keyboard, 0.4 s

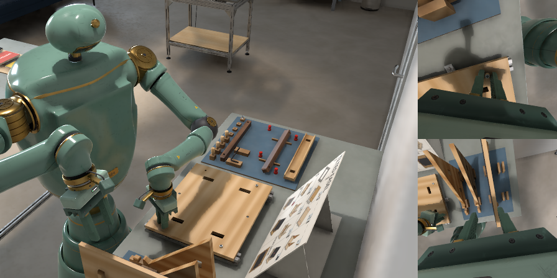R -224 723 696, 23 97 -12, -40 -2 -92, 45. L -121 987 977, 0 100 0, -57 0 82, 16. Base. Camera 1037, 1 56 83, 100 -2 0

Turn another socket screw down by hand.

L> x8
